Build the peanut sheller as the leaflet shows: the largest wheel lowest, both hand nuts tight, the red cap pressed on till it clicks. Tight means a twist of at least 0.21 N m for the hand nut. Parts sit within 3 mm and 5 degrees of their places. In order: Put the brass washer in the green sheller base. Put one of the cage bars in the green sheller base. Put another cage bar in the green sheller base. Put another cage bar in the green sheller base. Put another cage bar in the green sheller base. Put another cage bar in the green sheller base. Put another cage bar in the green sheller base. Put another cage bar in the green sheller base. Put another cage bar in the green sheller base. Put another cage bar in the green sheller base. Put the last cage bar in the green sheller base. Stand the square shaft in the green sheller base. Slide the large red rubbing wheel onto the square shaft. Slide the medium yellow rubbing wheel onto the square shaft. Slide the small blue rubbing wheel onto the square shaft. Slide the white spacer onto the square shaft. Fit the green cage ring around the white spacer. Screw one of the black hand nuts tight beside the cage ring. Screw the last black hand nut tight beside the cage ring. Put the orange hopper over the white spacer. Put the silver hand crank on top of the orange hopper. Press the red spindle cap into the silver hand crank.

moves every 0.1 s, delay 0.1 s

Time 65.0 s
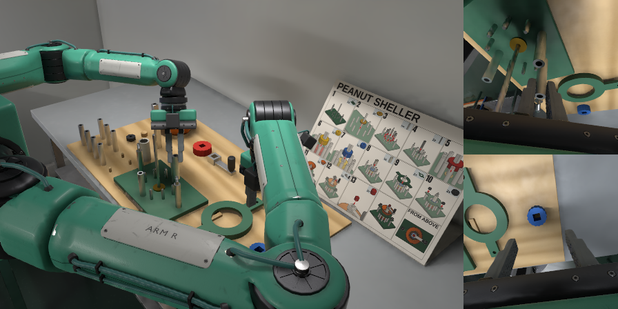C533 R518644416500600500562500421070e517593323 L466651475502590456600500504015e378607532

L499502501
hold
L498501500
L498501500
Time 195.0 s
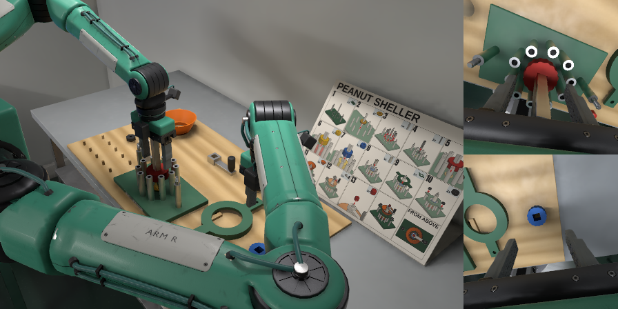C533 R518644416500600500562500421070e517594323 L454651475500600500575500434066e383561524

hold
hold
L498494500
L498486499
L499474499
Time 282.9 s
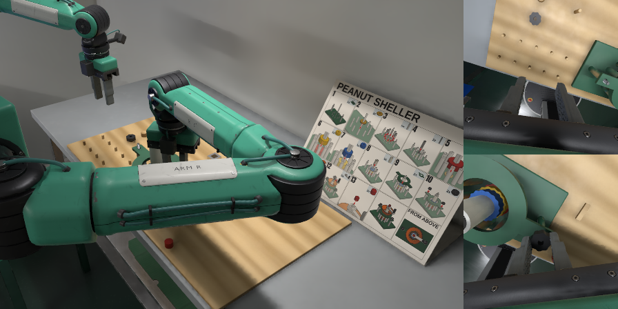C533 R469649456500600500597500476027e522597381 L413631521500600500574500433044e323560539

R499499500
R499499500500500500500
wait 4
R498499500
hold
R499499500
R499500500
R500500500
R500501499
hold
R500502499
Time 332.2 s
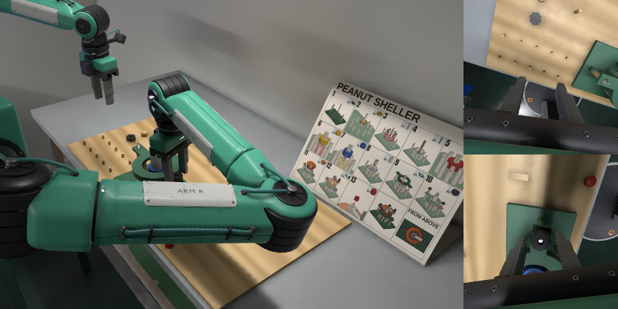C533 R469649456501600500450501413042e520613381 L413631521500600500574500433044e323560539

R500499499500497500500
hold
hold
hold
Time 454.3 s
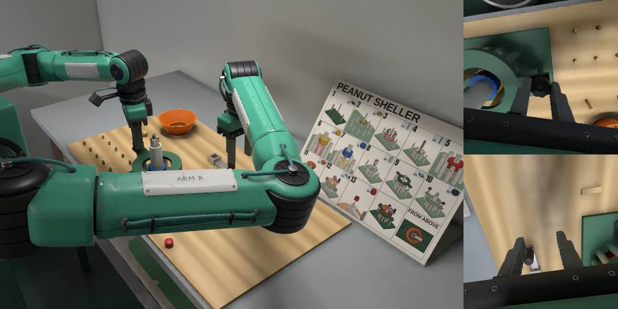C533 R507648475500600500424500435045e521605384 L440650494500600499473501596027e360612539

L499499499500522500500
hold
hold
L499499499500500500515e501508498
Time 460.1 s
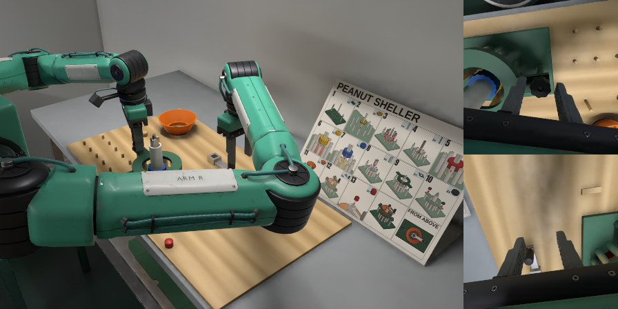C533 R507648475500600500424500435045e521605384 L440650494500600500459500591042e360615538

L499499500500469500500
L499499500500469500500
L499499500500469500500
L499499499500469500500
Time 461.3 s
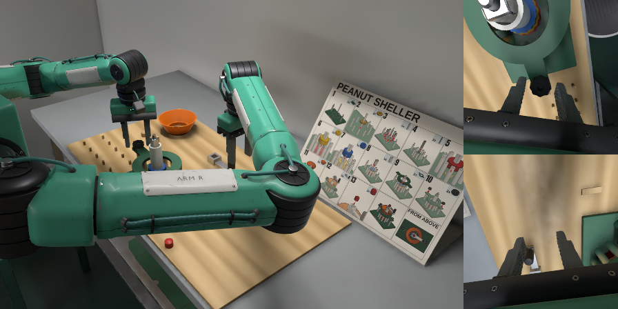C533 R507648475500600500424500435045e521605384 L439650494500600500403500475042e361621536

L499499499500469500500
L499499499500469500500
L499499499500469500500
L499500499500469501500
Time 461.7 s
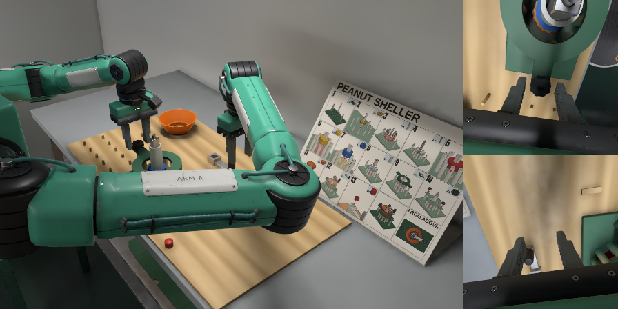C533 R507648475500600500424500435045e521605384 L439650494500600500425500434042e361624535

L499500500500469501500
L499499500501469500500
L499499499501470500500
L499499499500470500500
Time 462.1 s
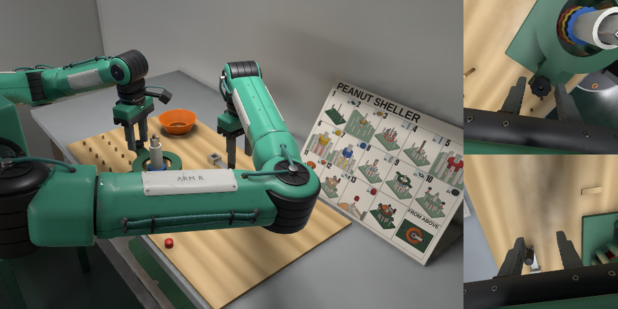C533 R507648475500600500424500435045e521605384 L439650494499600500462500407042e362627534

L499499500500472500500
L499499500500483500500
L499499499500494500500
hold
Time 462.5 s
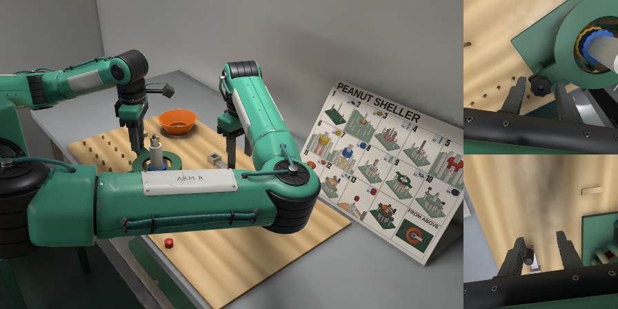C533 R507648475500600500424500435045e521605384 L439650494499600500493500400042e363629533

hold
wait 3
L499500500500500500496
hold
hold
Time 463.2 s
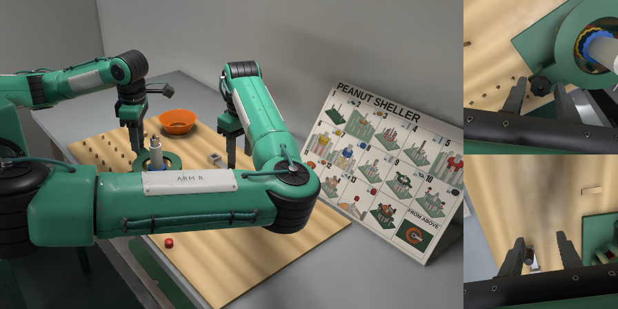C533 R507648475500600500424500435045e521605384 L439650494499600500493500400038e363629533

L498499499500500500496
hold
L499499500500500500496
hold
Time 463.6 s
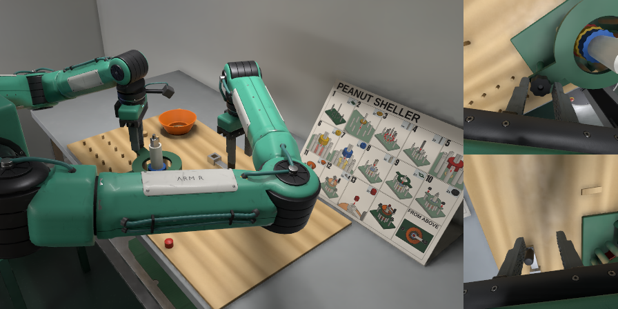C533 R507648475500600500424500435045e521605384 L439650494499600500493500400030e363629533

L499499499500500499496
L499499499
L499499499500500500496
hold
hold
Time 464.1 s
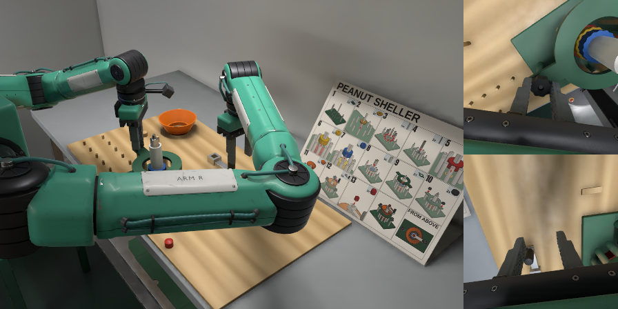C533 R507648475500600500424500435045e521605384 L439650494499600500494500400027e362629533

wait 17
L499499499500502500500
L499499499500507500500
L499499500500513500500
L499499500500515500500
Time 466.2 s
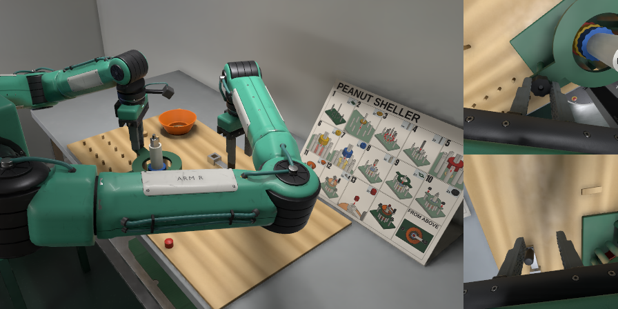C533 R507648475500600500424500435045e521605384 L439650494499600500487500401027e362629533

L499499500500516500500
L499499500500516500500
L499499499500515500500
L499499499500515500500
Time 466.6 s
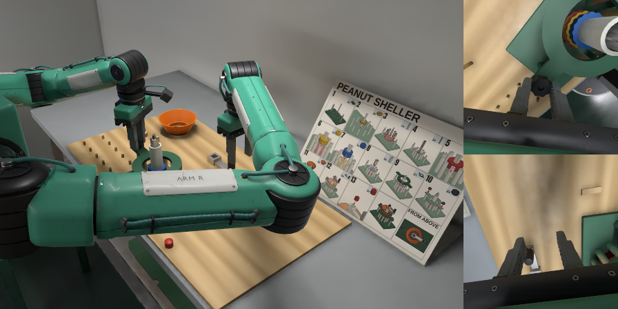C533 R507648475500600500424500435045e521605384 L439650494499600500464500407027e362627534

L499499499500516500500
L499499499500516500500
L499499499500515500500
L499499499500515500500
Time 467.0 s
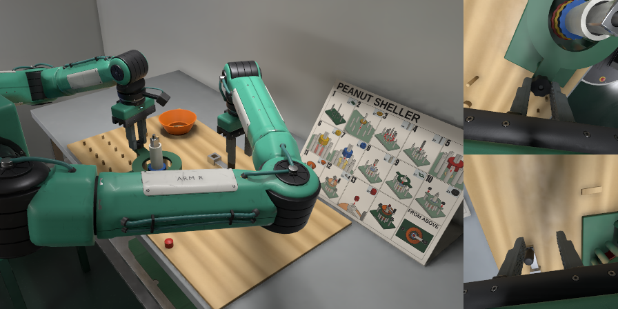C533 R507648475500600500424500435045e521605384 L439650494499600500443500418027e362626534

L499499499500515500500
L499499500500516500500
L499499500500516500500
L499499499500515500500
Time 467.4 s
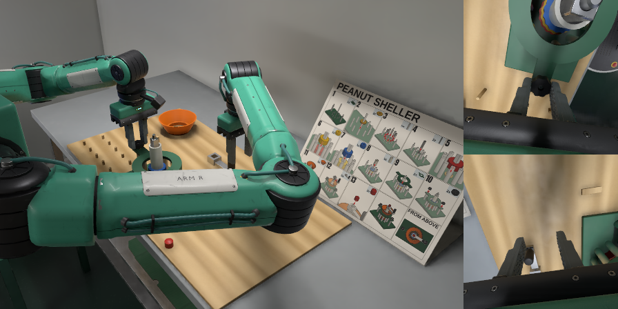C533 R507648475500600500424500435045e521605384 L439650494500600500425500433027e362625535

L499499499500515500500
L499499499500516500500
L499499499500514500500
L499499499500508500500
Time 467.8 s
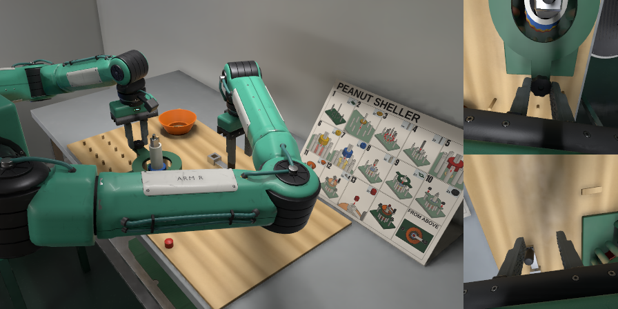C533 R507648475500600500424500435045e521605384 L439650494500600500412500452027e362623535

hold
hold
L499499499500504500500
L499499499499517500500
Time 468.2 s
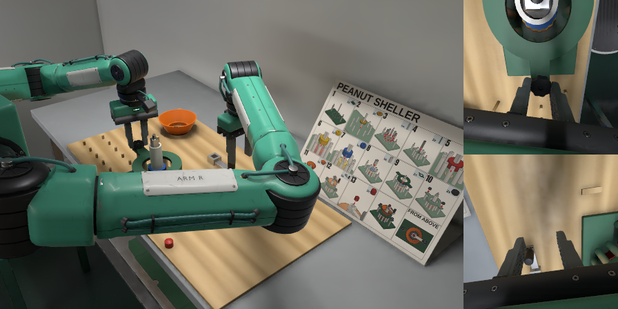C533 R507648475500600500424500435045e521605384 L439650494500600500410500456027e362623535

L499499499499530500500
L499499499500536500500
L499499499500537500500
L499499499500537500500
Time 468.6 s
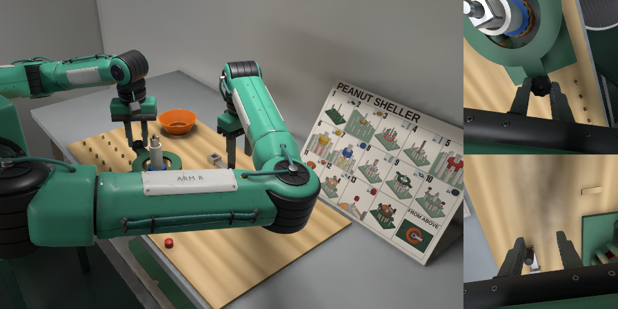C533 R507648475500600500424500435045e521605384 L440650494500600500400500499027e361621536

L499499499499538500500
L499499499499538500500
L499499499500537500500
L499499499500537499500
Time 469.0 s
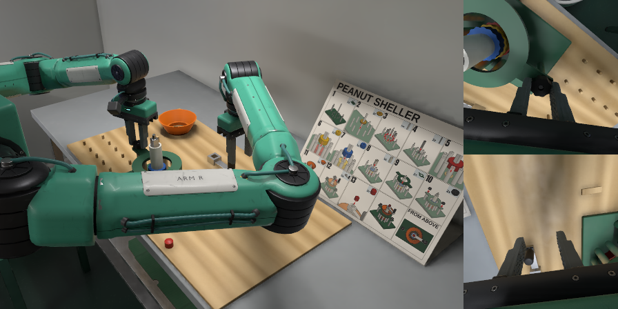C533 R507648475500600500424500435045e521605384 L440650494500600500415500552027e361619537

L499499499500537499500
L499499500500537500500
L499499500499538500500
L499499500499538500500
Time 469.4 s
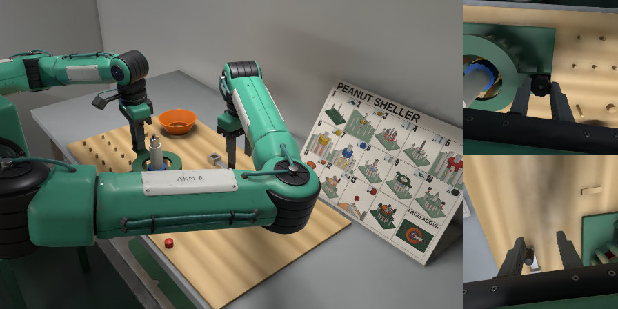C533 R507648475500600500424500435045e521605384 L440650494500600500455500589027e361617538

L499499500500537500500
L499499500500533500500
L499499500500520500500
hold
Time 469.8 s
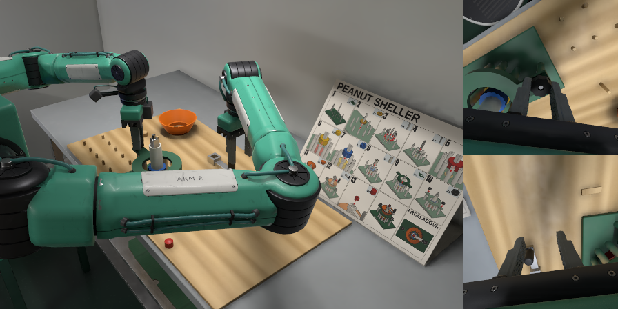C533 R507648475500600500424500435045e521605384 L440650494499600500504500600027e361615538

L499499500500501500500
hold
hold
L499499500500500500515
hold
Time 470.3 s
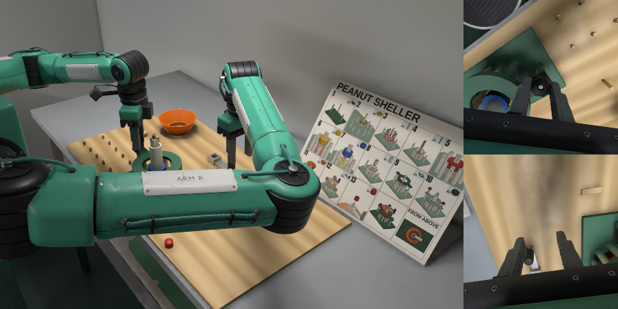C533 R507648475500600500424500435045e521605384 L440650494499600500507500600027e361614538

hold
hold
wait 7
L499499499500497500500
L499499499500486500500
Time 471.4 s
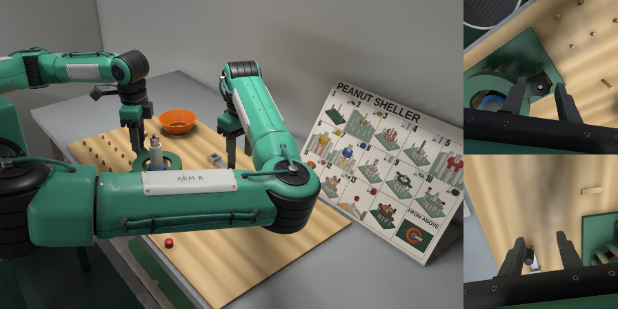C533 R507648475500600500424500435045e521605384 L440650494499600500507500600042e361614538

L499500499500475500500
L498500499500470500500
L498499499501469500500
L499499500501469500500
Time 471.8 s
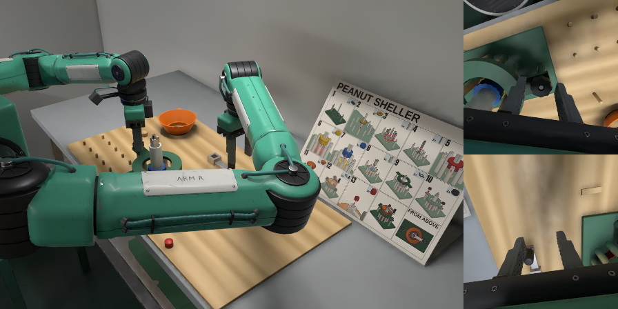C533 R507648475500600500424500435045e521605384 L440650493499600499476501597042e361616538

L499499500500469500500
L499499500500469500500
L498499499500469500500
L499499499500469500500
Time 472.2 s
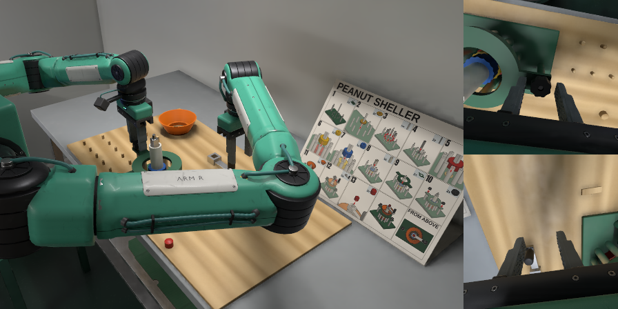C533 R507648475500600500424500435045e521605384 L440650494499600499435500576042e361618537

L499499499500469500500
L499500500500469500500
L499500500501469500500
L499499500501469500500
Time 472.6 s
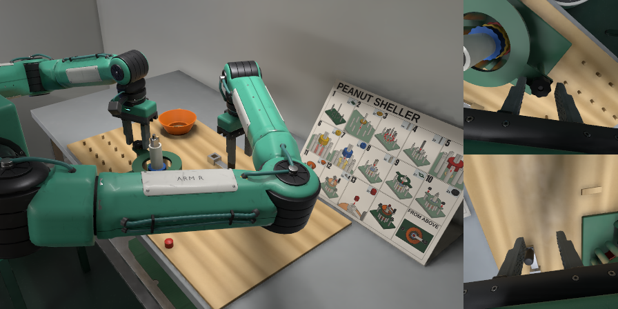C533 R507648475500600500424500435045e521605384 L440650494500600499408500539042e361620537

L500499499500469500500
L499499499500469500500
L499499499500469500500
L499499499500469500500
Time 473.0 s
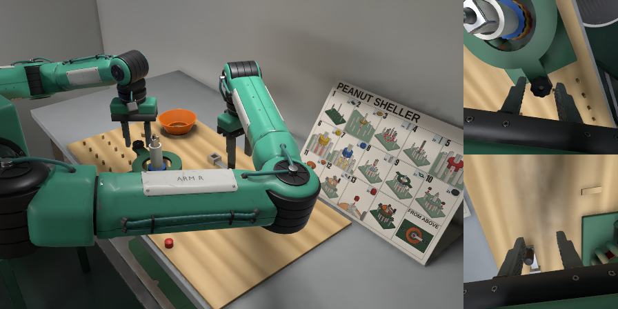C533 R507648475500600500424500435045e521605384 L440650494500600500400500493042e361622536

L499499499500469500500
L499499499500469500500
L499500499500469500500
L499500500500469500500
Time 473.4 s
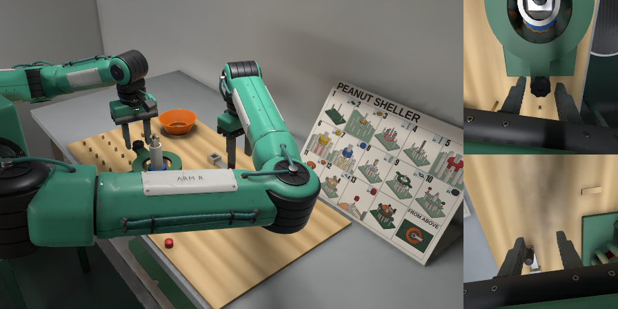C533 R507648475500600500424500435045e521605384 L439650494500600499411500454042e362625535

L499499500500469500500
L499499500500469501500
L499499500500469501500
L499499500501469500500
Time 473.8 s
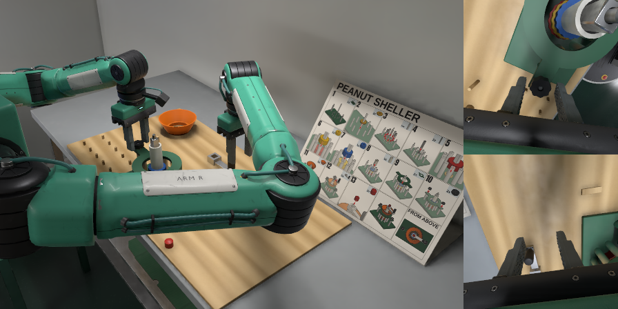C533 R507648475500600500424500435045e521605384 L439650494500600499441500419042e362627534

L499499499501469500500
L499499499500472500500
L499500499500483500500
hold
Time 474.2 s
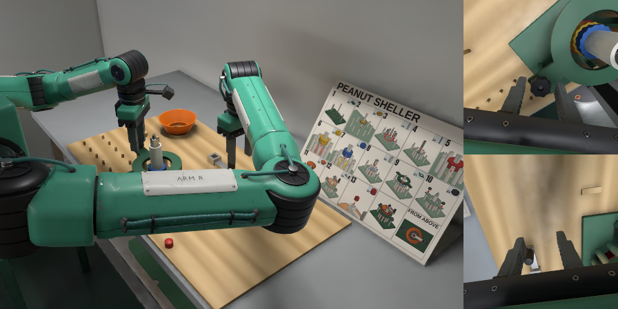C533 R507648475500600500424500435045e521605384 L439650494500600500488500401042e363630532

hold
hold
hold
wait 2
L499499500500500500496
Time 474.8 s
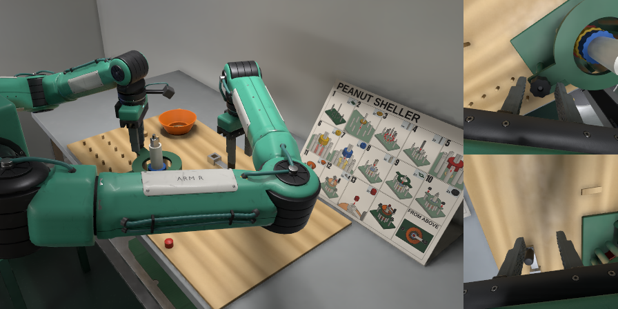C533 R507648475500600500424500435045e521605384 L439650494499600500493500400042e363631532

hold
L499499499500500500496
L499499499
L499499499500500499496
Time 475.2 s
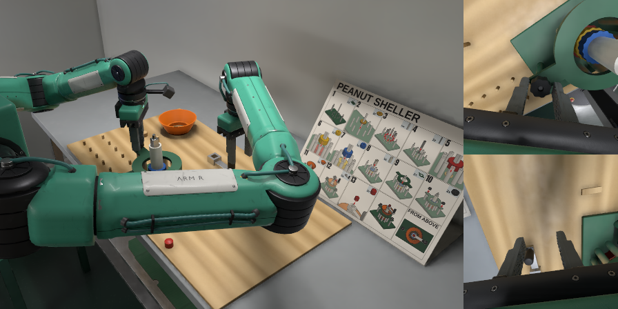C533 R507648475500600500424500435045e521605384 L439650494499600500493500400034e363631532

L499499500
L499499500500500500496
hold
L499499499500500500496
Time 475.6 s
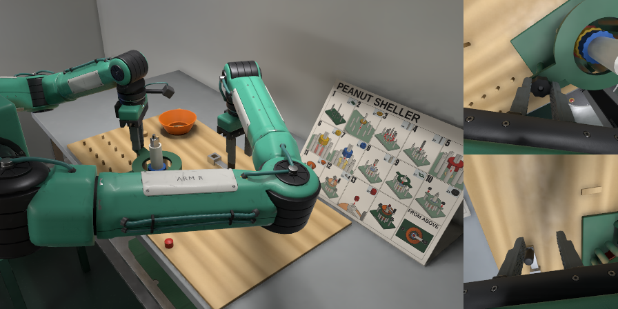C533 R507648475500600500424500435045e521605384 L439650494500600500493500400027e363631532

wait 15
L499499500
hold
hold
hold
hold
L499499500500504500500
L499499500500518500500
L499499500500533500500
